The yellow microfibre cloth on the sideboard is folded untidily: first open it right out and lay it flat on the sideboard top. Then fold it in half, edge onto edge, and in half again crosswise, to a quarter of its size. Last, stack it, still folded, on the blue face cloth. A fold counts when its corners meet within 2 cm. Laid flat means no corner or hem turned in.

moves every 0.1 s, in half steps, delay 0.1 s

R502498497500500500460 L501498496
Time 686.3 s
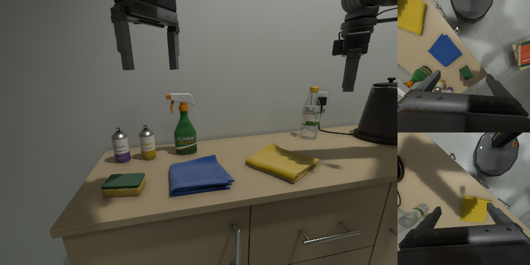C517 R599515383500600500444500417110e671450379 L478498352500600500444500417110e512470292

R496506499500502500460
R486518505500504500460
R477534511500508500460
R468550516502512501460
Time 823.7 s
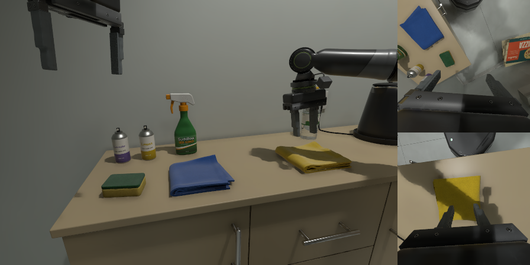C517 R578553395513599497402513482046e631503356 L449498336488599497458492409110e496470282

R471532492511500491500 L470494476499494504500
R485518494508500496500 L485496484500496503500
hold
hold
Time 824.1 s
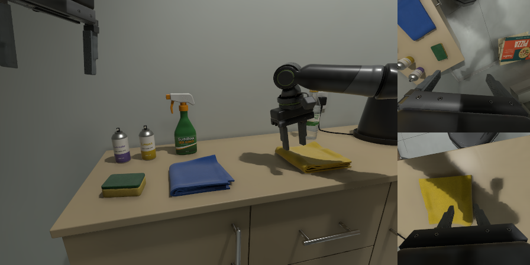C517 R573559394519598503403519483046e623507351 L443498332485599496462491408110e494470280

hold
hold
hold
hold
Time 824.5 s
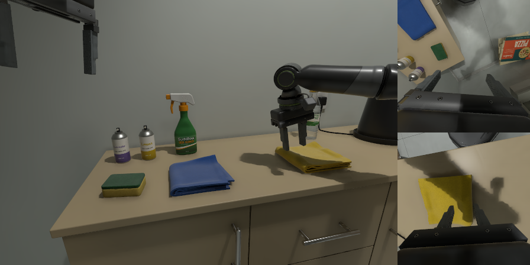C517 R573559394519598503403519483046e624507351 L443498332485599496462491408110e494470280

L500498493
hold
R501498498 L502498494
hold
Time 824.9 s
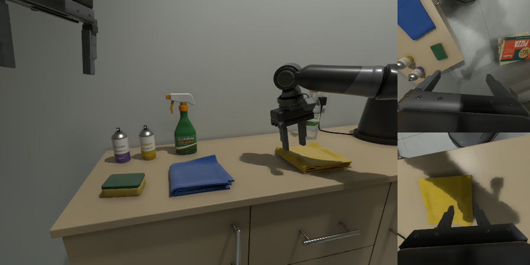C517 R573559394519598503403519483046e624507351 L443498332485599496462491408110e494470280

hold
R501516498
R503532500
R503534500
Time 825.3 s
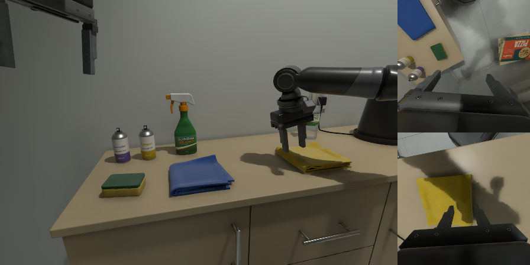C517 R573563394519598503403519483046e623507350 L443498332485599496462491408110e494470280

R501530498
R500528497
R500524497
R501512498
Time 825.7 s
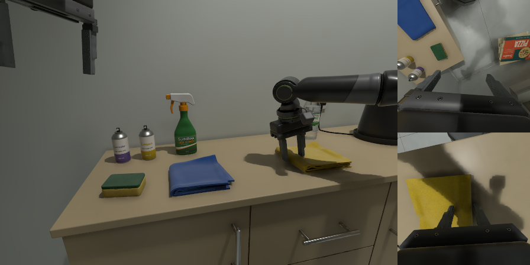C517 R573570394519598503403519483046e622508349 L443498332485599496462491408110e494470280

hold
hold
R502500497500500500497
hold
R504500498
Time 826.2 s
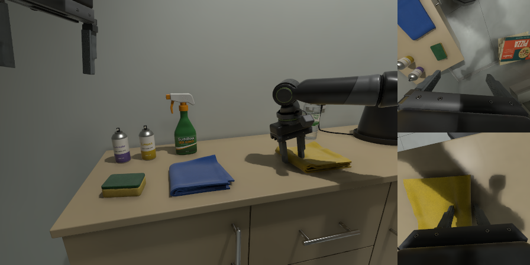C517 R574570394519598503403519483043e622508348 L443498332485599496462491408110e494470280

R506498499500500500497
R506498499
R506498499500500500497
R506498499
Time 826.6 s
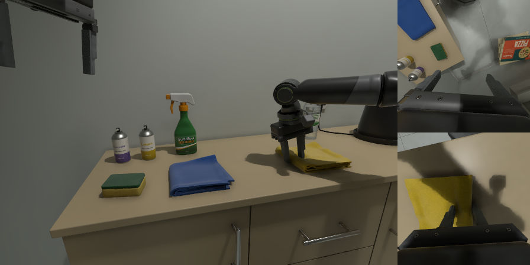C517 R574570395519598503403520483037e622508349 L443498332485599496462491408110e494470280

R506498499502500501497
R506498499
R504498498500500500497
R504498498
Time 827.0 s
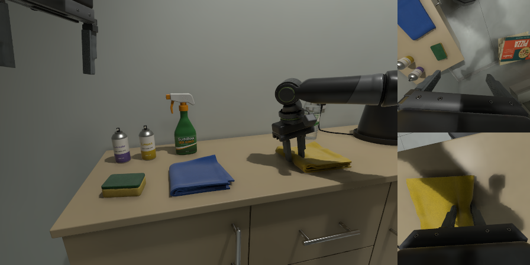C517 R575569395519598504403519483031e623508349 L443498332485599496462491408110e494470280

R502498497500500500497
hold
R500500497500500500497
hold
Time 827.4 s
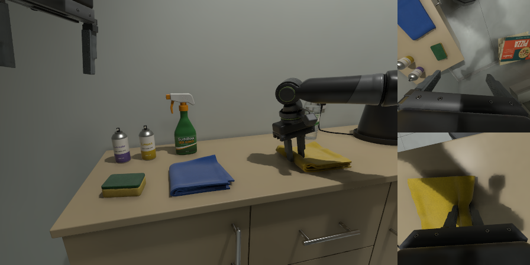C517 R576569395519598503403520483026e624508349 L443498332485599496462491408110e494470280

R500498497500500500497
hold
R500500497502500501497
hold
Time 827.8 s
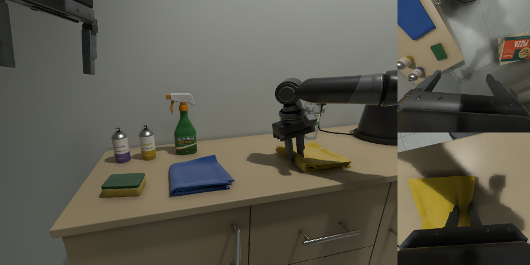C517 R576569395519598504403520483021e623508349 L443498332485599496462491408110e494470280

R501500498500500500497
hold
R501500498499500502497
hold
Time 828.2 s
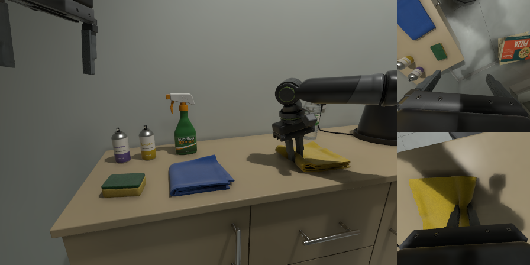C517 R576569395519598503403519483017e624508349 L443498332485599496462491408110e494470280

R501500498500500500497
R502496497
R505480496500500503500
R510460500501500506497
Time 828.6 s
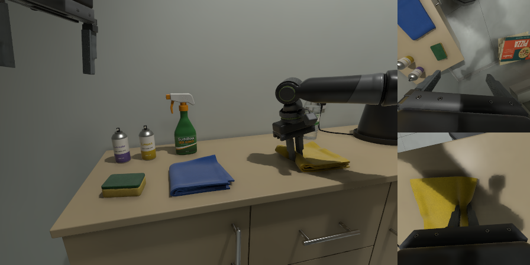C517 R576568395519598503403519483015e625507349 L443498332485599496462491408110e494470280

R516436502499500509500
R520416503497500510500
R522408501497500510500
R520404500499502512497
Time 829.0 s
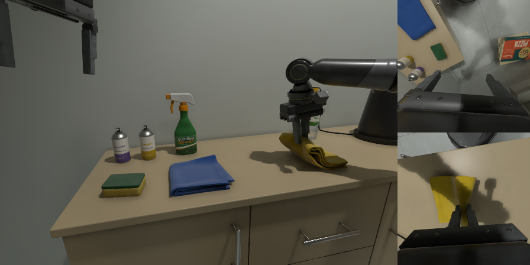C517 R580551396511599502402511482014e637502356 L443497332485599496462491408110e494470280

R511402498498502513500
R496406495497500515500
R464428489497500515500
R430454481497502515500
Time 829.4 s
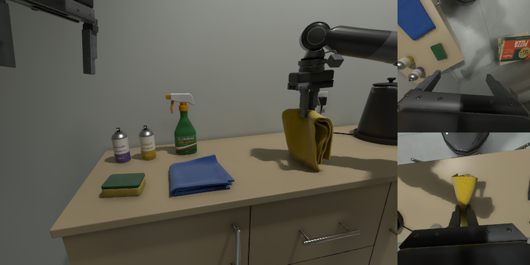C517 R578532395500600501401501483013e644492367 L444497332485599496462491408110e494470280

R412476475498502513500
R406490473498500513500
R404496472498500513500
R406496473499500512500
